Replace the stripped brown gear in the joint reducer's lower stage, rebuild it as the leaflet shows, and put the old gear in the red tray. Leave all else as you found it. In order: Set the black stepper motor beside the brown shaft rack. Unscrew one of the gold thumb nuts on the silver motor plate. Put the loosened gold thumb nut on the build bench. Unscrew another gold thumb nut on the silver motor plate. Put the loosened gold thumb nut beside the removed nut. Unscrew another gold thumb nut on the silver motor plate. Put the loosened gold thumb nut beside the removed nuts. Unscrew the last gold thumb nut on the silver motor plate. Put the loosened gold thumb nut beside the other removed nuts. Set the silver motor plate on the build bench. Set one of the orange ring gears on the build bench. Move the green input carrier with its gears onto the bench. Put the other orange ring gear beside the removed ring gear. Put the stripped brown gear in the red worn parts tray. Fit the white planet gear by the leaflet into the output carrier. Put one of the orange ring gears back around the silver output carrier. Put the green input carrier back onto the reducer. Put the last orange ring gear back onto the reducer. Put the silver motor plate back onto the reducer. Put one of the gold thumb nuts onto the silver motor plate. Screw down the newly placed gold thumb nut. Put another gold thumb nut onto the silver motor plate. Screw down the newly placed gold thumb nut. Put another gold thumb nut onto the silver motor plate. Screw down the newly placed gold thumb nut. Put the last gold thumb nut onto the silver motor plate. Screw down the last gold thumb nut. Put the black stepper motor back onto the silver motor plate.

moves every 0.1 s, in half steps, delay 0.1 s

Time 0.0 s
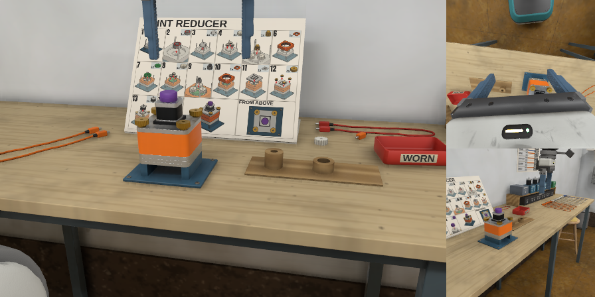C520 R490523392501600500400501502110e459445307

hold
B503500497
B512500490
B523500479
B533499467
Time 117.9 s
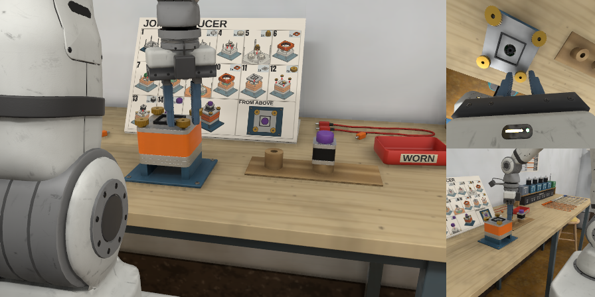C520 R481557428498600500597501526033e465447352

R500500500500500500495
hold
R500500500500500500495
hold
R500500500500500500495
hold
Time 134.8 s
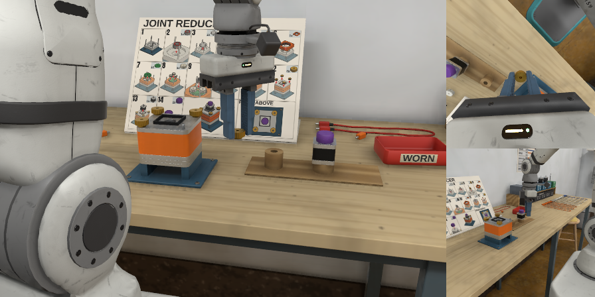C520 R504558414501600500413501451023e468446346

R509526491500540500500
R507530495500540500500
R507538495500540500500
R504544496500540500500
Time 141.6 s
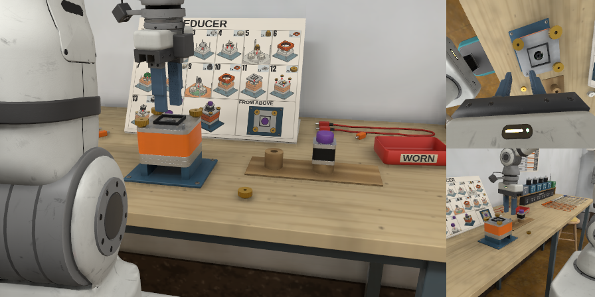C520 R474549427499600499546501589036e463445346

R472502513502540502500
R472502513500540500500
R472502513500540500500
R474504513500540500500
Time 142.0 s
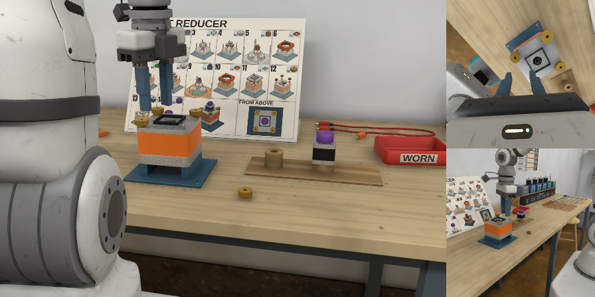C520 R469550430499600499569501572036e462446347

R474504513500538500500
R475504511500538500500
R477506509500538500500
R483512506500536500500
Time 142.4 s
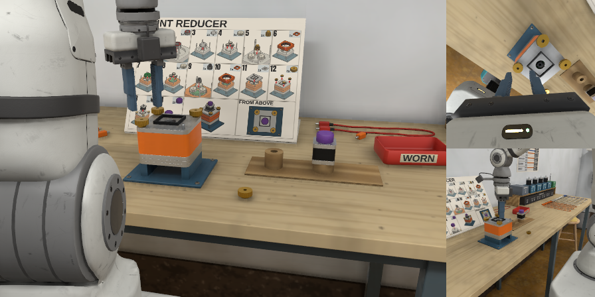C520 R463551432499600500586501550036e461446350

R489518505500530500500
R496520502502524500500
R500516500502516500500
R502508500500508500500
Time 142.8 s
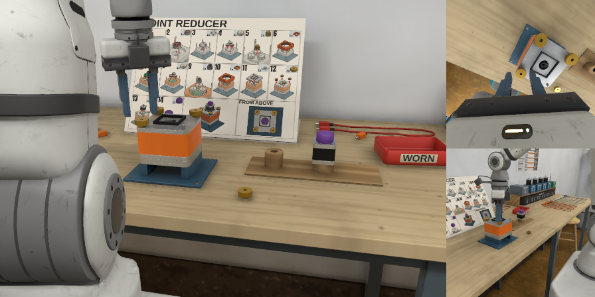C520 R462554433499600501595501532036e460447352

hold
R500500500
hold
hold
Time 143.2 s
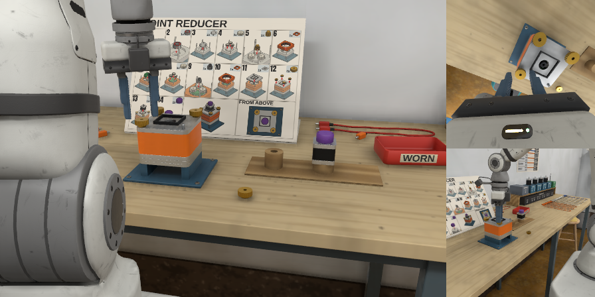C520 R462555433499600500595501530036e461447353

R500506500
R500510498
R500514498
R500512500500502500500
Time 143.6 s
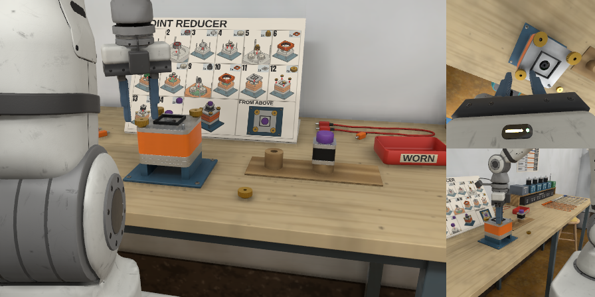C520 R462556433499600500595501530036e461447353

hold
hold
hold
R500500500500500500464
hold
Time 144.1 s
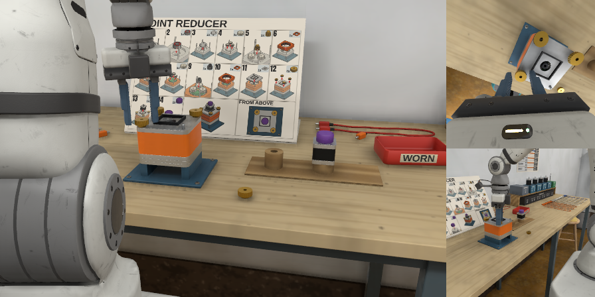C520 R462558433499600500596501529036e461447354

hold
hold
hold
hold
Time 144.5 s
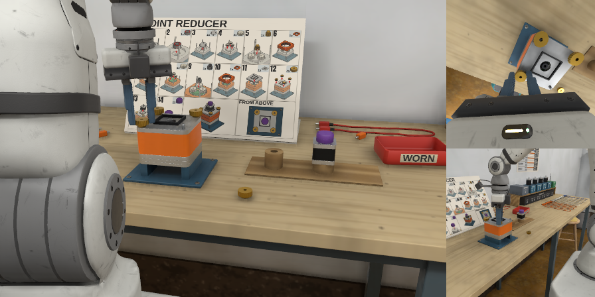C520 R462558433499600500596501529023e461447354

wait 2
R500500498500496500500
hold
R500500498500494500500
R500500498500494500500
hold
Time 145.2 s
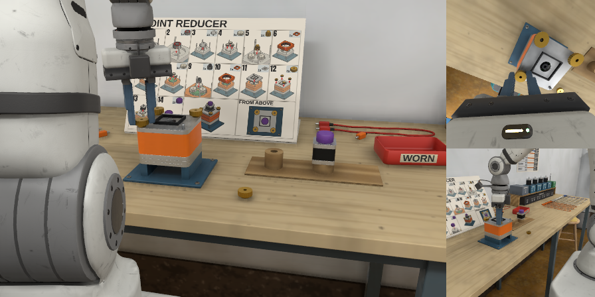C520 R462558433499600500595501531023e461447354

hold
R500500498500466500500
R502500498500432500500
R502500498500408500500
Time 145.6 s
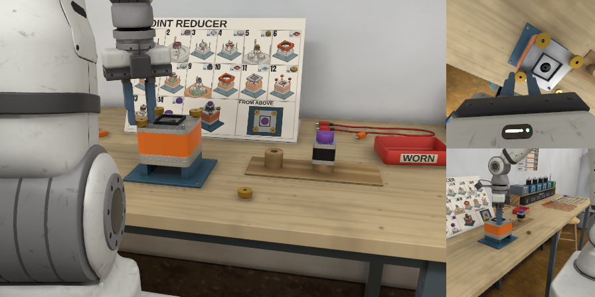C520 R462558433499600500592501540023e461447354

R500498498500398500500
R500498498500390500500
R500498498500390500500
R500498498500390500500
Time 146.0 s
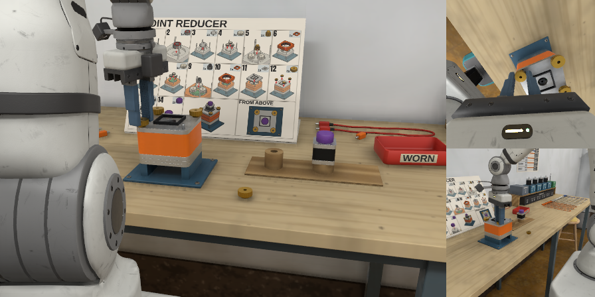C520 R462558433499600500545501589023e461447354

R502498498500390500500
R502498498500390500500
R502500498500392500500
R502500498500392500500
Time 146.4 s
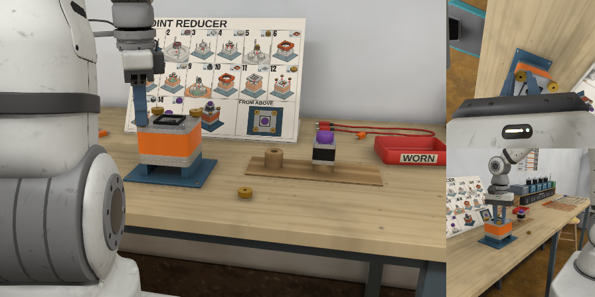C520 R461558433500600499470501595023e461447354

R500500498500390500500
R500500500500390500500
R500500500500390500500
R500500500500390500500
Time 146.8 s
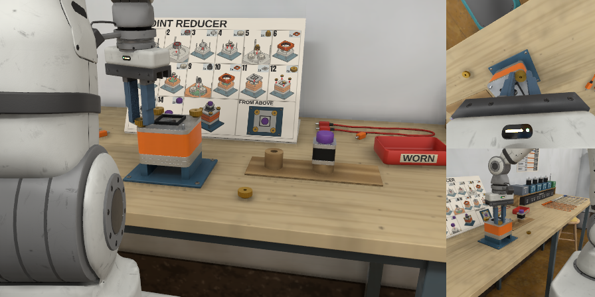C520 R461558433500600499412501547023e461447355

R500498500500390500500
R500498500500390500500
R500498500500392500500
R500498500500392500500
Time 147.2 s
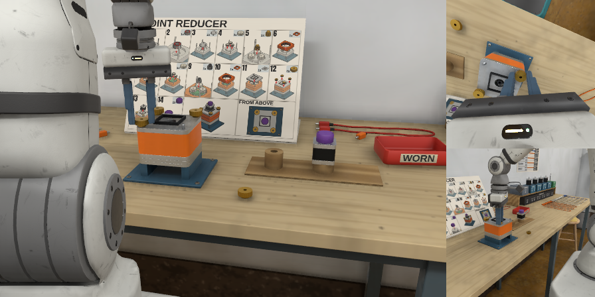C520 R461558433501600500404501472023e461447355

R500498500500390500500
R500498500500390500500
R500498500500390500500
R500498500500390500500
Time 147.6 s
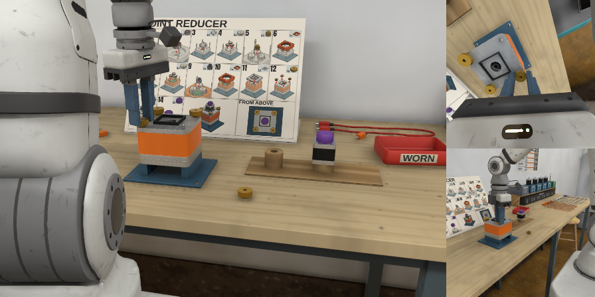C520 R461558432501600500451501413023e461447355

R500498500500390500500
R498498500500392500500
R498498500500392500500
R500498500500390500500
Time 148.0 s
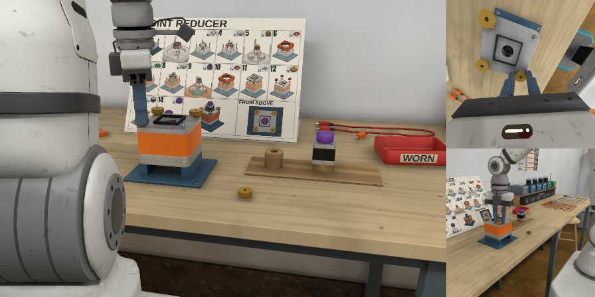C520 R462558432501600501525501403023e461447354

R500498500500392500500
R500498500500402500500
R500498500500416500500
R500498500500448500500
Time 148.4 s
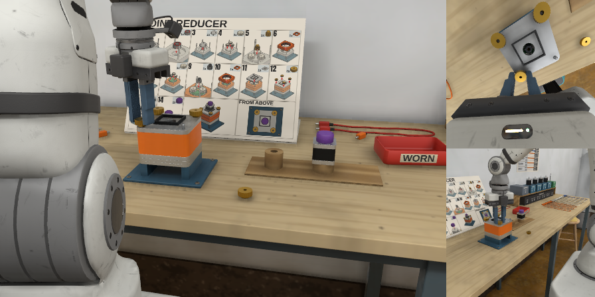C520 R462558432500600501584501446023e461447354

hold
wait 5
R500496500
hold
hold
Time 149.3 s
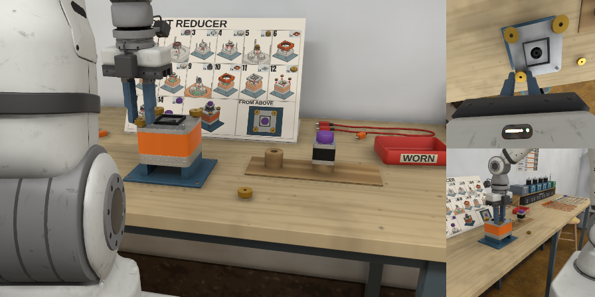C520 R462558433499600501594501466023e461447354

R500496500500500500515
R500496500500500500509
hold
hold
R500500498500518500500
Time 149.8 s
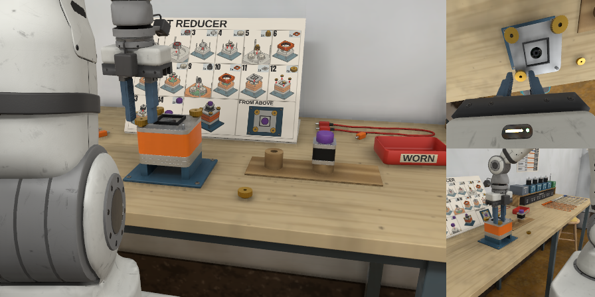C520 R462557433499600501594501466032e461447354

R500500498500548500500
R500500500500578500500
R500500500500598500500
R500500500500606500500
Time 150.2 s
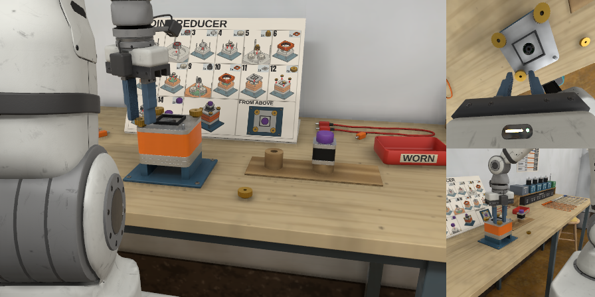C520 R462557432500600501574501433032e461447354

R500500498500608500500
R500500500500610500500
R500500500500610500500
R500500500500610500500
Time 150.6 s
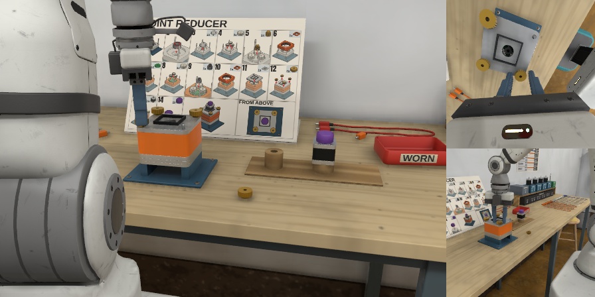C520 R461557432501600501507501400032e461447354

R500500500500610500500
R500500500500610500500
R498500500500610500500
R498500498500610500500
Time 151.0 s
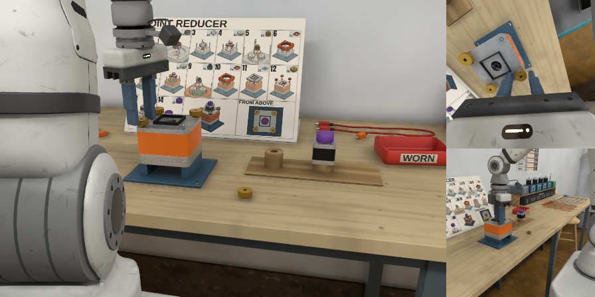C520 R461557433501600501435501424032e461447354

R500500498500610500500
R500498500500610500500
R500498500500610500500
R500500500500610500500
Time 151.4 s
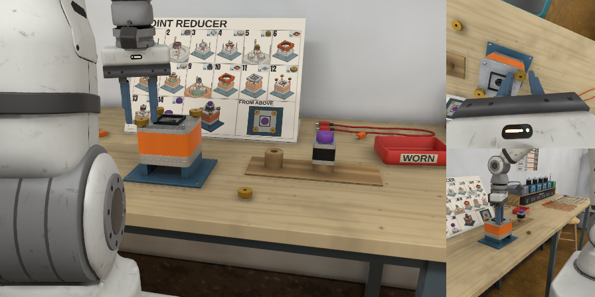C520 R461557433502600499400501492032e461447354

R500500498500610500500
R500500498500610500500
R500500500500610500500
R500500500500610500500
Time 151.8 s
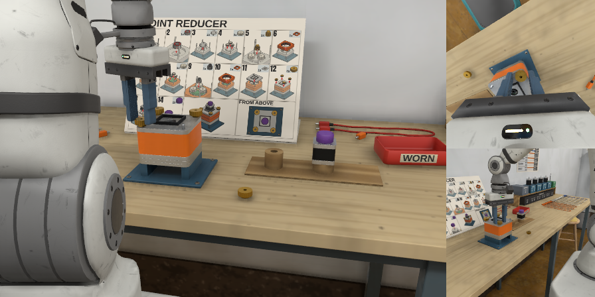C520 R461557433501600498423502564032e461447354

R500500502502610500500
R500500500502610500500
R500498500500610500500
R500498500500610500500
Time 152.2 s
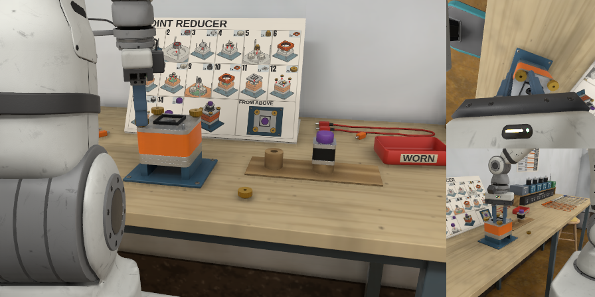C520 R462557433500600499490501600032e461447354

R500500500500610500500
R500500500500610500500
R500500500500610500500
R500500502500604500500
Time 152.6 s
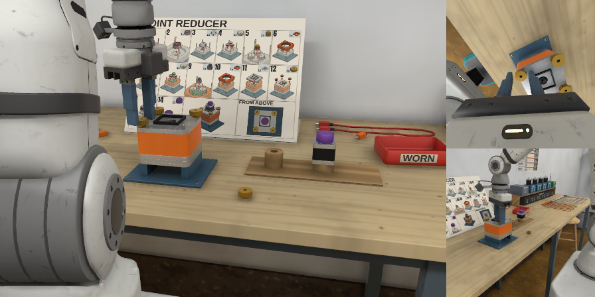C520 R462557433499600499563501578032e461447354

R500500500500594500500
R500500500500568500500
R500498500500534500500
R500498500
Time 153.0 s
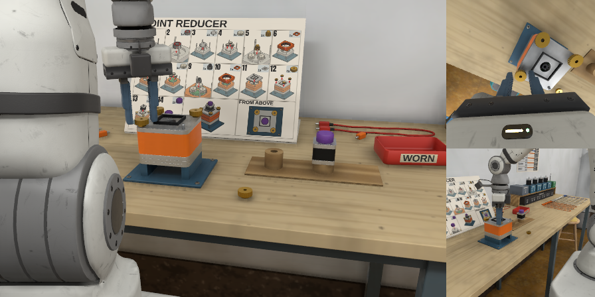C520 R462557433499600500595501531032e461447354

hold
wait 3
R500502500
hold
hold
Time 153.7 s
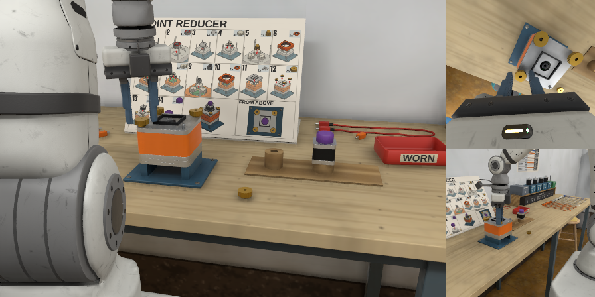C520 R462557433499600500595501530032e461447354

hold
R500500500500500500495
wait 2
R500498500500500500495
hold
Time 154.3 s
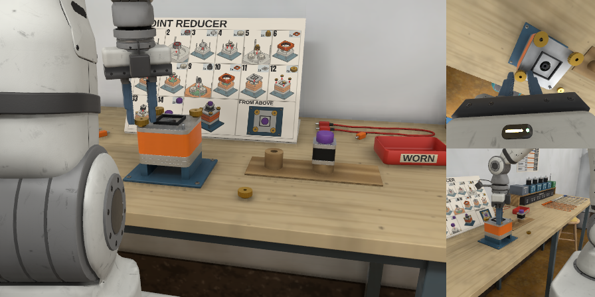C520 R462557433499600500595501530027e461447354

R500498500500500500495
hold
R500498500502500500495
hold
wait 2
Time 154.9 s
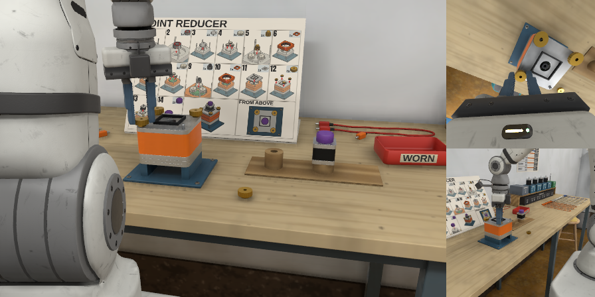C520 R462557433498600501595501530024e461447354

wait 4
R500498500500468500500
R500498500500434500500
R500498500500408500500
R500498500500398500500
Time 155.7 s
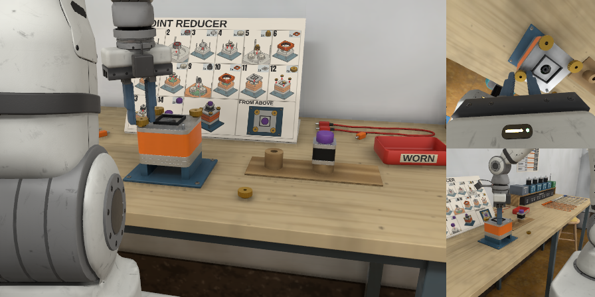C520 R462557433498600500587501550024e461447354

R500498500500392500500
R500498500500390500500
R500498500500390500500
R500496500500390500500
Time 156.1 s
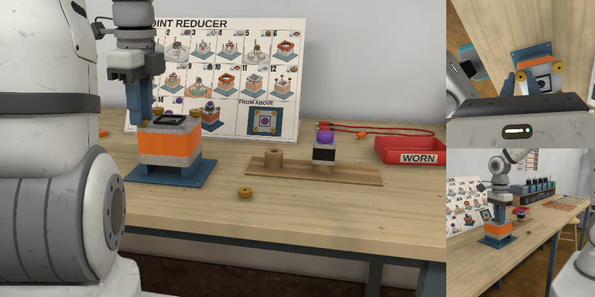C520 R462557433499600499530501595024e461447354

R500496500500390500500
R500496500500390500500
R500496500500390500500
R500496500500390500500
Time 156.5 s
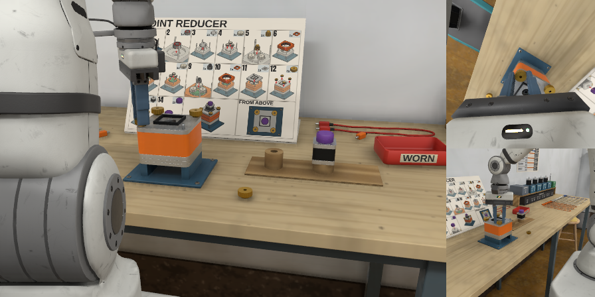C520 R461557433500600498455501589024e461447355

R498496500500390500500
R498496500500390500500
R498496500500390500500
R498496500500390500500
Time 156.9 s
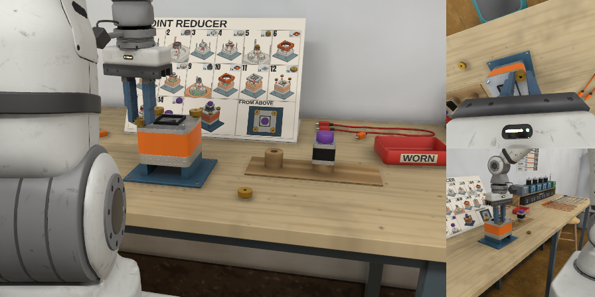C520 R461557433501600499405501532024e461447355

R498498500500390500500
R498498500500390500500
R498498500500388500500
R498496500500388500500
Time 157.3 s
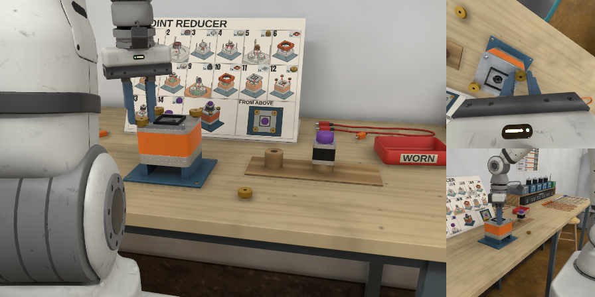C520 R461557433502600500410501456024e461447355

R498496500500390502500
R498496500500390502500
R500496500500390502500
R500496500500390500500
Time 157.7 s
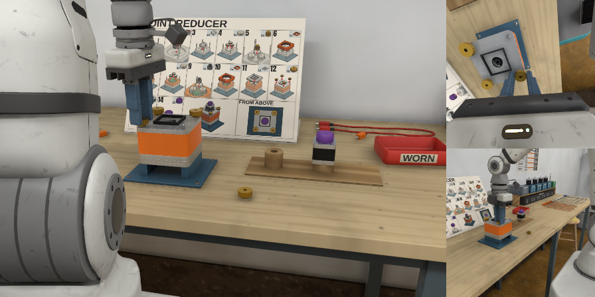C520 R461557432501600501467501406024e461447354

R500498500500390500504
R500498500500390500500
R500498500500390500500
R500496500500392500500
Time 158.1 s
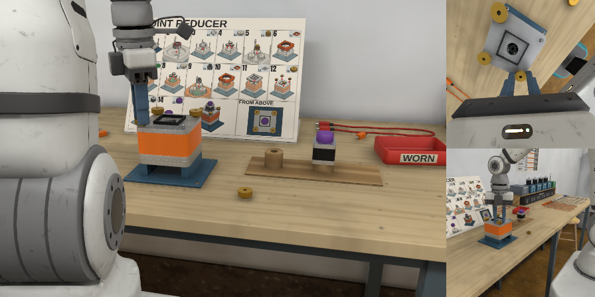C520 R462557432500600501543501410024e461447354

R498496500500400500500
R498498500500416500500
R498498500500448500500
hold
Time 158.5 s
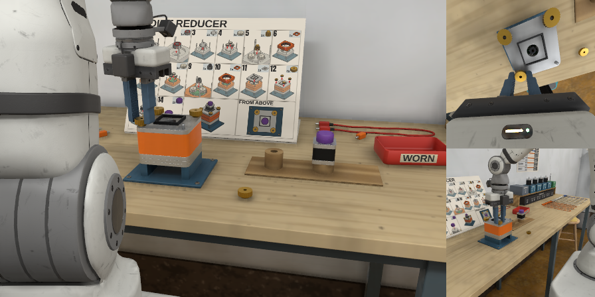C520 R462557432500600501591501458024e460447354

hold
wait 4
R498498500500500500514
R498498500500500500508
hold
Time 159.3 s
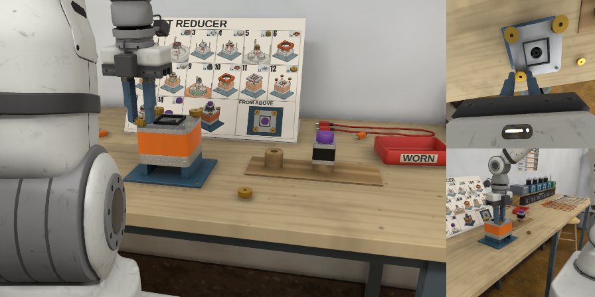C520 R462557432500600501594501467024e461447354

hold
R502500500500518502500
R502498500500550502500
R500498500500580500500
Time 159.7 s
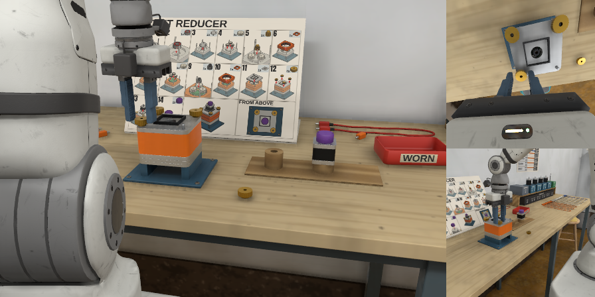C520 R462557433499600501593501463032e461447354

R500500500500598500500
R500500500500606500500
R500500498500610500500
R498500498500610500500
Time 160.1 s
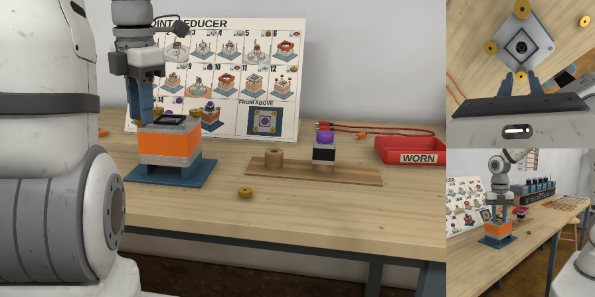C520 R462557433500600502553502415032e461447354

R500500500500610500500
R500500500500610500500
R500500500498610500500
R500500498498610500500
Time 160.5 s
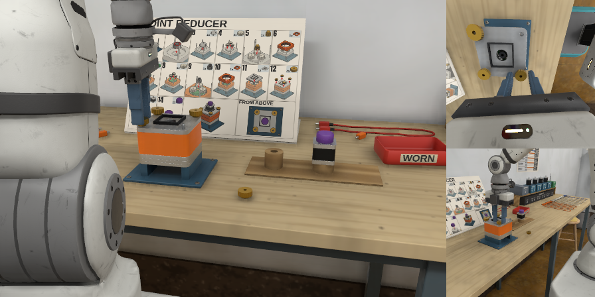C520 R461557433501600501478502403032e461447354

R500500500500610500500
R500500500500610500500
R500500500500610500500
R502500500500610500500
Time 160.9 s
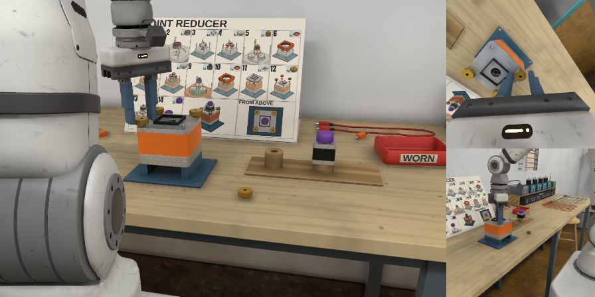C520 R461557433501600500416501446032e461447354

R500500500500610500500
R498500500500610500500
R498500500500610500500
R500500498500610500500
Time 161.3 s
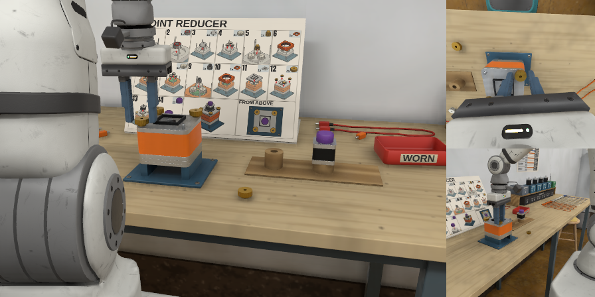C520 R461557433501600499402501521032e461447355

R500500498500610500500
R500500500500610500500
R500500502500610500500
R500498500500610500500
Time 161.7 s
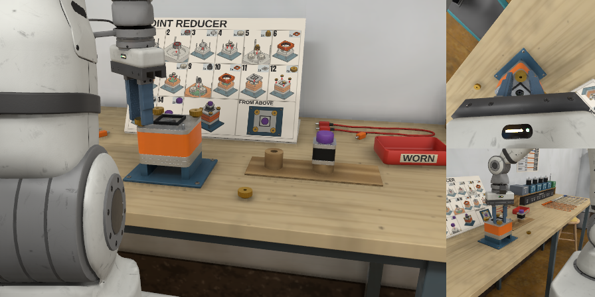C520 R461557433500600498453502588032e461447354

R500498500500610500500
R500500500500610500500
R502500500500610500500
R500500500500610500500
